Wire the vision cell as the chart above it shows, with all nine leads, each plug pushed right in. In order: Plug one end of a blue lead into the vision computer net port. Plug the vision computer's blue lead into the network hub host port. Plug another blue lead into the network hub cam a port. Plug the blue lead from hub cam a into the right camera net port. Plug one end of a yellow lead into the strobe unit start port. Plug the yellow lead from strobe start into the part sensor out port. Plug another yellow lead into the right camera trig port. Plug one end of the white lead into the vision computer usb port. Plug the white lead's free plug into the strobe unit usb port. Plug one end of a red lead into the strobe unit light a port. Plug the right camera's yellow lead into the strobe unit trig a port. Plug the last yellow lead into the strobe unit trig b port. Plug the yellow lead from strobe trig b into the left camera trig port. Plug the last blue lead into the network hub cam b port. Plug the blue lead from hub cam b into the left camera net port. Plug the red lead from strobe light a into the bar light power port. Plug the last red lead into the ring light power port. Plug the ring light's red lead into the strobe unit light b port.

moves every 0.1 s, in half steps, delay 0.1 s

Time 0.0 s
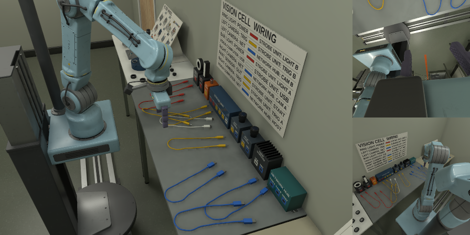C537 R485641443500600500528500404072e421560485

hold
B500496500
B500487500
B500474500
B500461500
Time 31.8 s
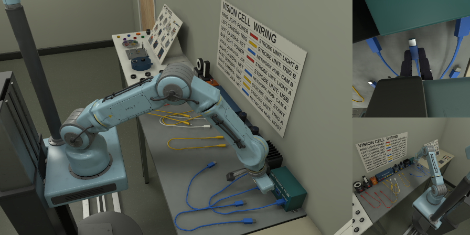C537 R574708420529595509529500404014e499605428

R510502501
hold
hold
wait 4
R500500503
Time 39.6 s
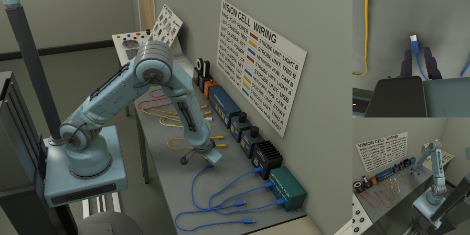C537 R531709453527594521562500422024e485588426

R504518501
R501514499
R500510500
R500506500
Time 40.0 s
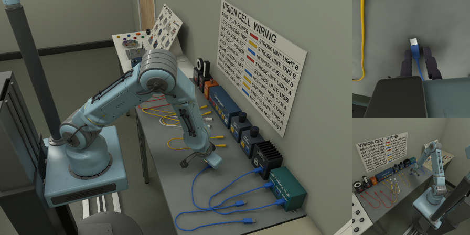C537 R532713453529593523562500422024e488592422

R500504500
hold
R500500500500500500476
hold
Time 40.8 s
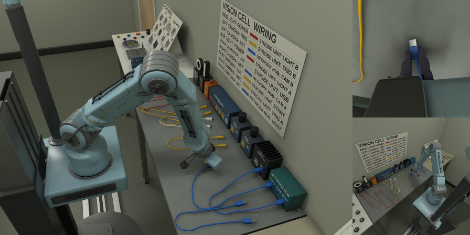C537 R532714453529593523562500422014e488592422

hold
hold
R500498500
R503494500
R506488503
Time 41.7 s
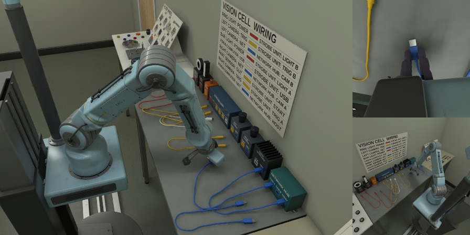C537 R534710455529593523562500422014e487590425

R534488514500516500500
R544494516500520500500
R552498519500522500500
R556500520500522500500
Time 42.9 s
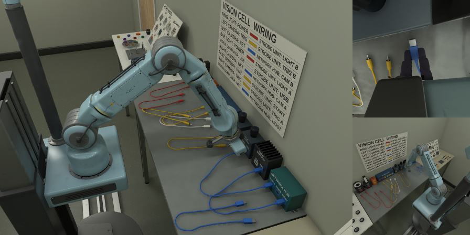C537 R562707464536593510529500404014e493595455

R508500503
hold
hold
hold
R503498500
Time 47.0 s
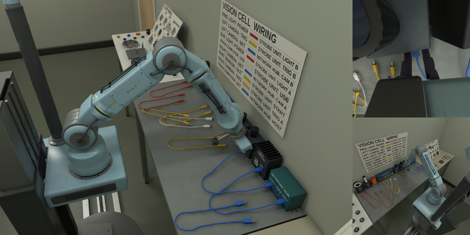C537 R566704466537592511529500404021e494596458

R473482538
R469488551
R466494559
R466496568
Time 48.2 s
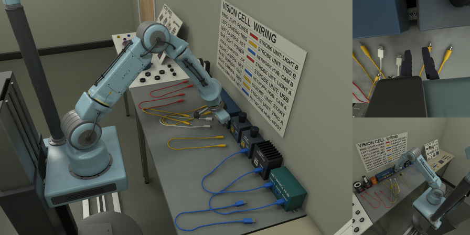C537 R548701507530594513539500408021e479593488

R473506583497490506500
R474506579499490504500
R477508571499492504500
R478508561500494503500
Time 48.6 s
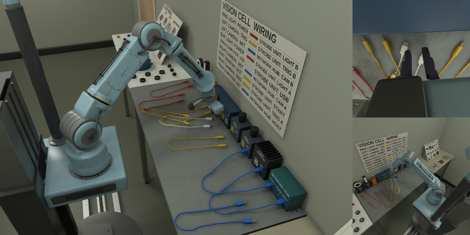C537 R542703525526596513545500411021e474597500

R480512551499496501500
R484516541
R487516532
R491514523
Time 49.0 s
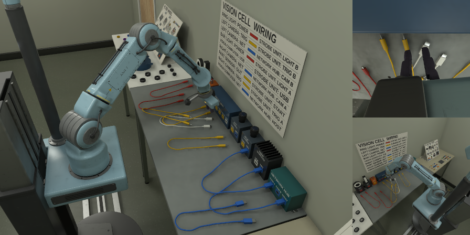C537 R538705537524596513548500412021e470601507

R493508516
R497506508
R500504503
hold
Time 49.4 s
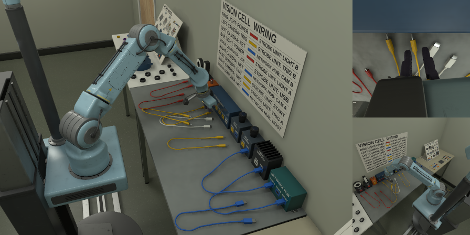C537 R537708541524596513548500412021e470603510

hold
hold
R500502500
R500504500
R501508499501498501500
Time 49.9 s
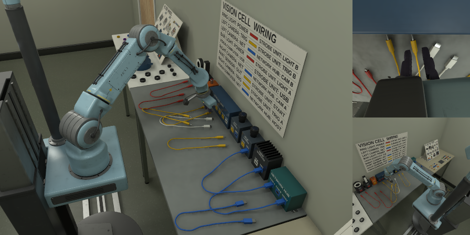C537 R537708541524596513548500412021e470603510

R503512500
R503516500
R500520503500498500500
R501516501
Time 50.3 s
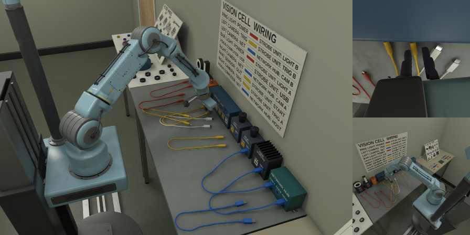C537 R537711541523596514549501413021e471604510

R500514500
R500510500
R500506500
R500502500
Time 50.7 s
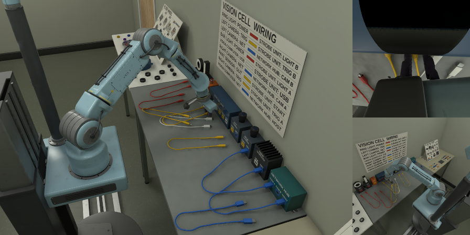C537 R537714541523596514549501413021e473606510

R500500500500500500479
R500500500
hold
hold
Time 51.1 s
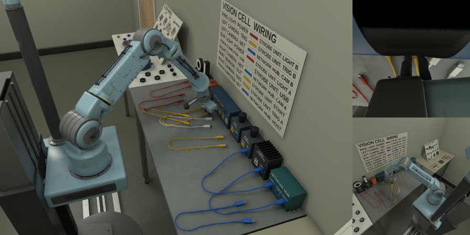C537 R537714541523596514549501413011e473606510

hold
hold
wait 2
R500498500
R500494500
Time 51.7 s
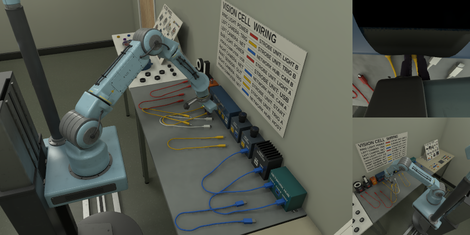C537 R537714541523596514549501413010e473606510

R500486500
R499478499500502500500
R500476497501506499500
R503480497500512497500
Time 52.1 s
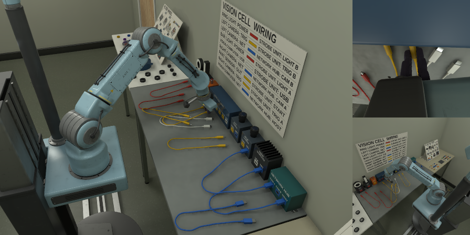C537 R537711541524596514549501413010e472605510

R504486496500520497500
R506492497501524496500
R507496499501522496500
R508498500500518497500
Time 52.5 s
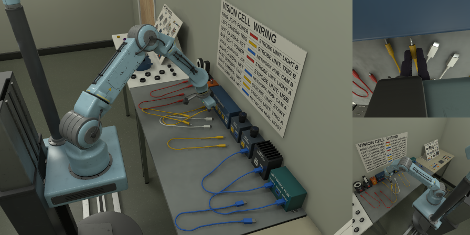C537 R538708540528595511537500407010e468604512

R507498501
R506500500
R506502500
hold
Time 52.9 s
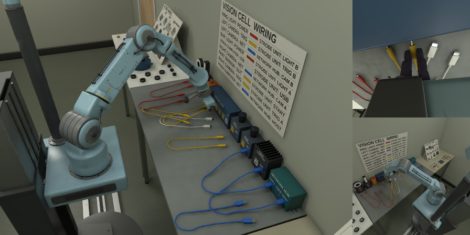C537 R539707540530595509529500404010e467605514

R500500500
hold
hold
R500500503501502501500
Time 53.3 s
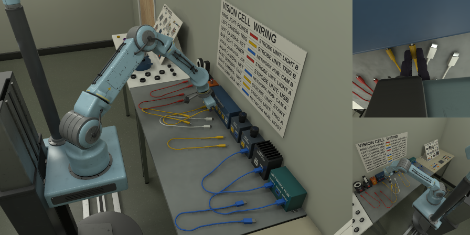C537 R540707540530595509529500404010e467605514

R501500504
hold
R501500501
hold
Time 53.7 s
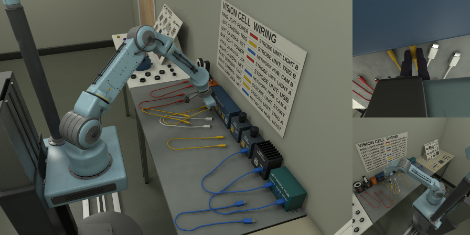C537 R540707541529595509528501404010e467606514

hold
hold
R501500501497500500500
R503500500
R504502501
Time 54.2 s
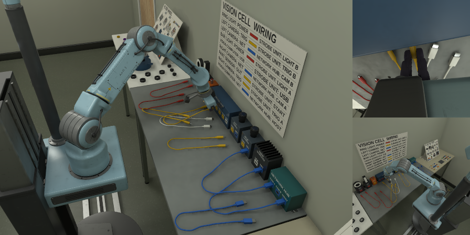C537 R540707541529595509528500404010e467606515

R507500501
R508500503500498500500
R508500503
R508500503
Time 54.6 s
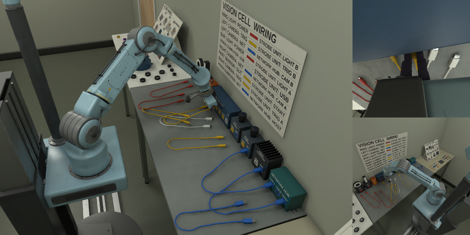C537 R541708541529595508529500404010e467607515

R508500506
R510500504
R510500504
R510502504
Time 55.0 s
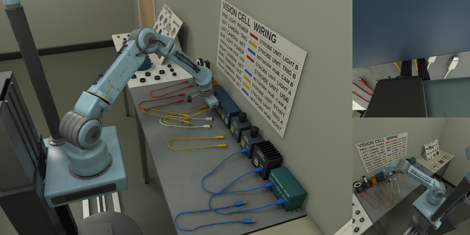C537 R543708541528596508529499404010e468608515

R513502504
R514500506
R516500504
R513500504
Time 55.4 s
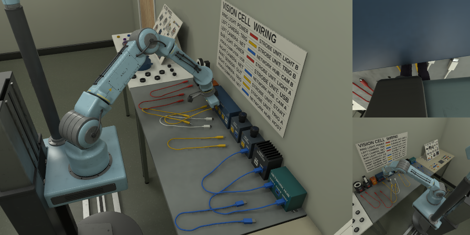C537 R544707542528596508529499404010e469609515

R511500503
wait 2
R508500503
R507500501
R503500500
R501500499
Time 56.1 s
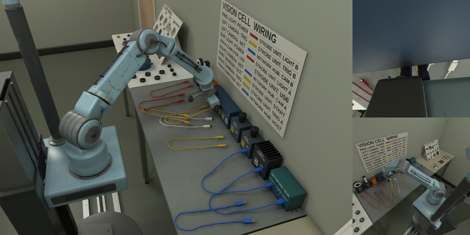C537 R544707542528596508529500404010e469609515

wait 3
R503500500500500500515
R503500500500500500508
R503500503
hold
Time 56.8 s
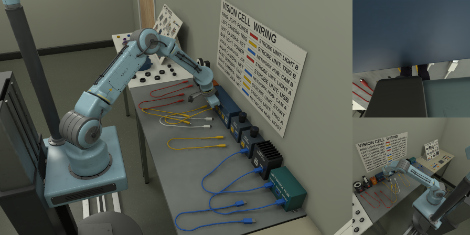C537 R544708542529595508529500404010e469609515

hold
hold
hold
hold
R497496500
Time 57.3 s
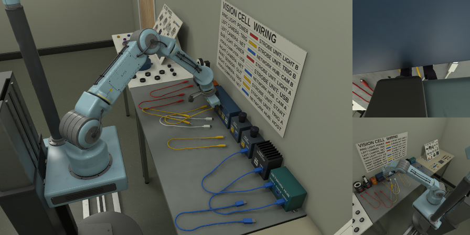C537 R545708542529595509529500404018e469609515

R497492500
R493486499
R489482500
R482480510500496500500
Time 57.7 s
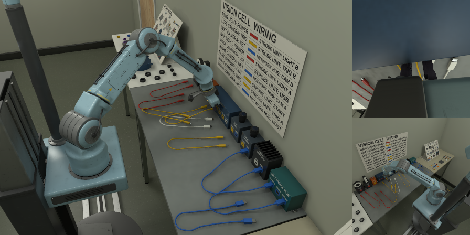C537 R544706542529595509529500404018e468608515

R474482522500490500505
R470492532499486501500
R473504535499484501503e486504514
R476514535499486501500
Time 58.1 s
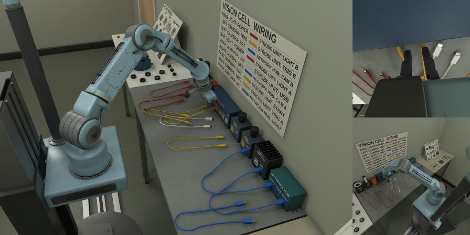C537 R539702546528595510535500406023e465604515

R477518531500492500500
R481518524
R486516520
R491512514
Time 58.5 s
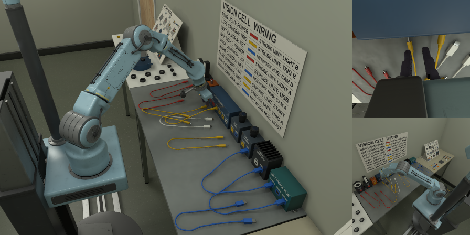C537 R534706553527596512541499409021e462607519

R496508507
R499504501
hold
hold
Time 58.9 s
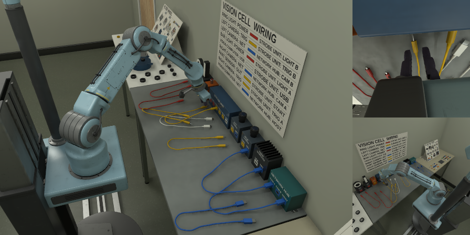C537 R533708555527596512541499409021e462608520

R500502500
R500504500501498501500
R501508501
R503512500
R500518500
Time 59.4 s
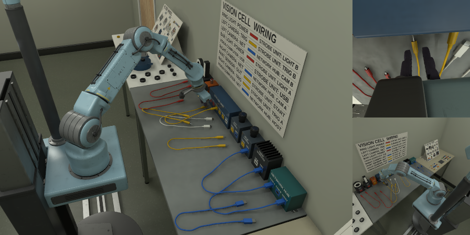C537 R533709555526596512542500409021e463609520

R500520500500498500500
R500518500
R500516500
R501510499
